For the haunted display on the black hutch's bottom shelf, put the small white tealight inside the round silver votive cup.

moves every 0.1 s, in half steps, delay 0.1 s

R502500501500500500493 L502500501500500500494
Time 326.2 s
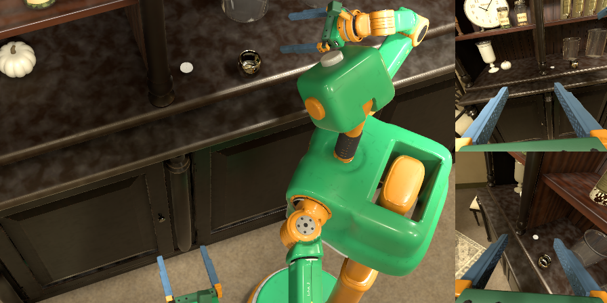C561 R538840518419552526523489597080e613844528 L482858388472523593596504528080e545860347

R489516509498500499500 L505504522502504491500
R472540521497502495492 L510510553507508480488
R455562535494502492500 L513516578509512471500
R444576542492502491494 L514518590510516466482
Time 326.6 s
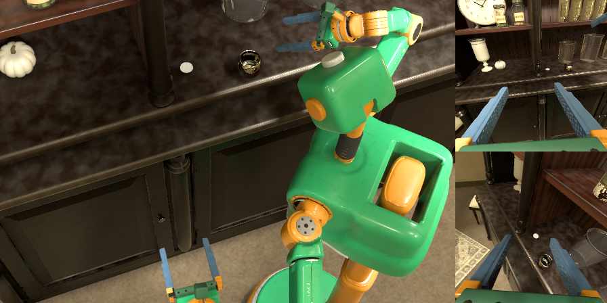C561 R534845521420555526524489597067e610846530 L483859395477523595597494525080e544859347

R438582542492502491500e395586538 L515520594510516464500
R438586542493504489500e444576513 L517520592508516462486
R444586542496504489500e493548496 L518518588505516463500
R448582540496504489500e509530495 L522516586504516464494
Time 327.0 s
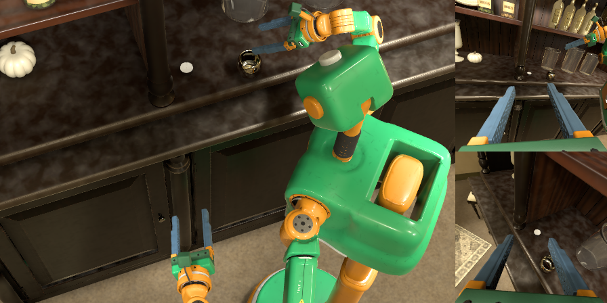C561 R520862529425562522523493597061e592862538 L486863414494521598594468512056e540858347

R450582539496504489500e500524497 L523518585504516464500
R445582540495504491500e478528498 L520518585501516464494
R443584541495504491500 L518518588500516463500
R443582541495504491500 L517518589500516463494
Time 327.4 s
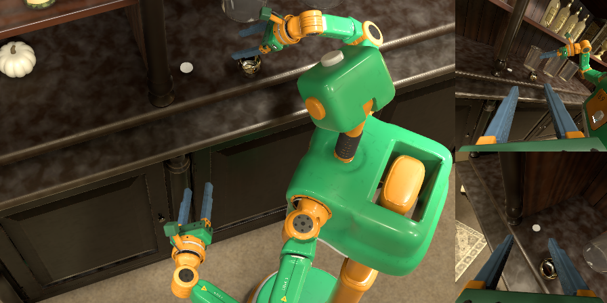C561 R509879538430568521525496597061e591868537 L490867433512519597583445501044e528856349

R444584539495502491500 L518520588497516463500
R445584538495502491500 L519518586495516465500
R448582537496504489500 L522516586494516466500
R448584537496504489500 L522518586493516465500
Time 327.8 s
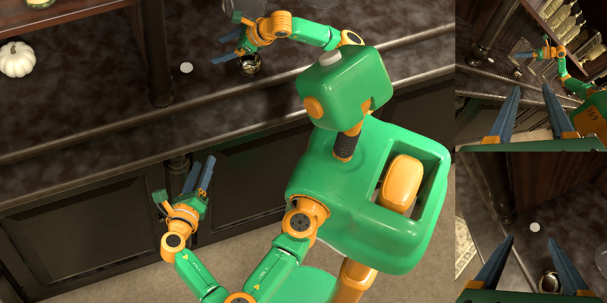C561 R496897546436575518526498597061e581876536 L493870452529516594565425493038e513857357

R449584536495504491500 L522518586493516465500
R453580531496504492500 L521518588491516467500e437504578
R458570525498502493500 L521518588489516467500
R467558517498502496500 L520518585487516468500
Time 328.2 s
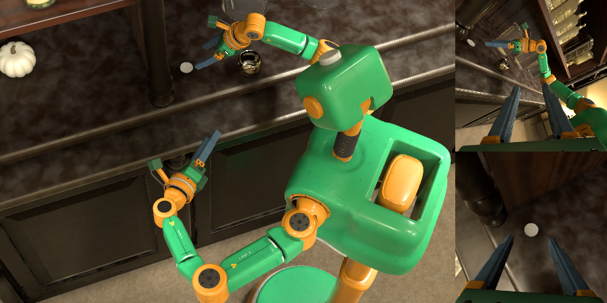C561 R485914554443580517528500596061e569880532 L497874470545513589543410491038e498859372

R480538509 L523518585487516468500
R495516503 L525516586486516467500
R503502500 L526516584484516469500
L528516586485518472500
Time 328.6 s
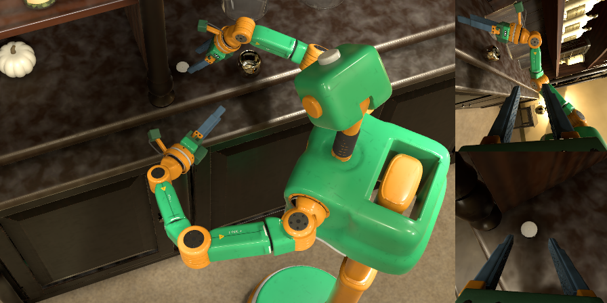C561 R481921556444581517529500596061e563882529 L501878489559509580520402496038e490861393

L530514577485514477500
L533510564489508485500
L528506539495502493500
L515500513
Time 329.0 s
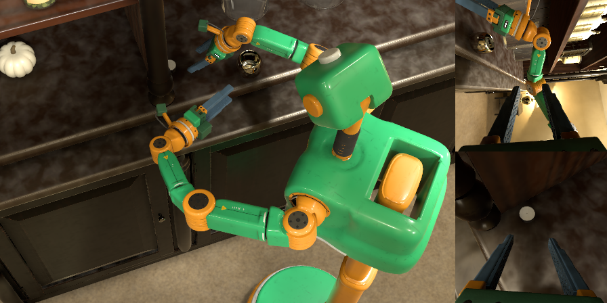C561 R481921556443581517529500596061e563882529 L507880504568507573505400504038e491865415

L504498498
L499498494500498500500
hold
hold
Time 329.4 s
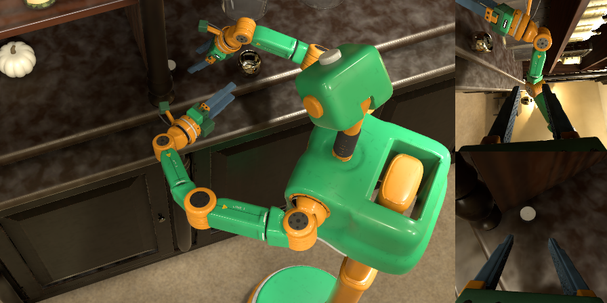C561 R481921556443581517529500596061e563882529 L508880505568506573505400504038e492865417

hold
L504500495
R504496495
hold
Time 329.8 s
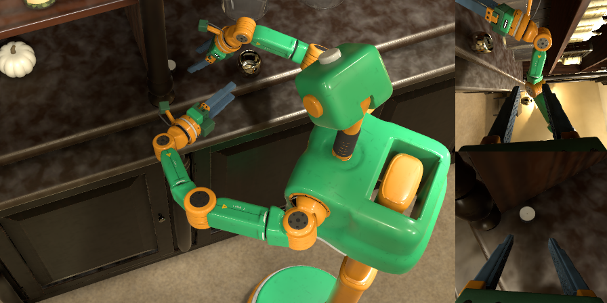C561 R481921556443581517529500596061e563882529 L508881505567506574505400504038e492865417

hold
hold
R472506500504500508493
R444514505506500515500
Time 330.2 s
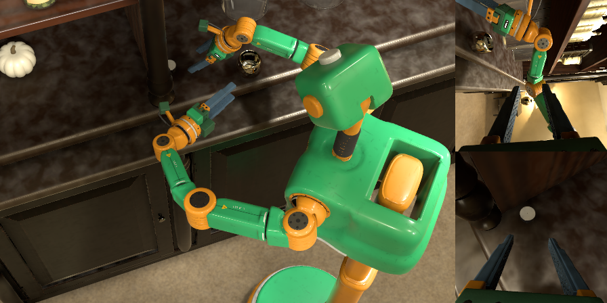C561 R480921556443580517529500596061e563882529 L508881505567506574505400504038e492865417

R432520506507500519500
R439522504507500519500
R453522503506500518500
R467520501504500514500
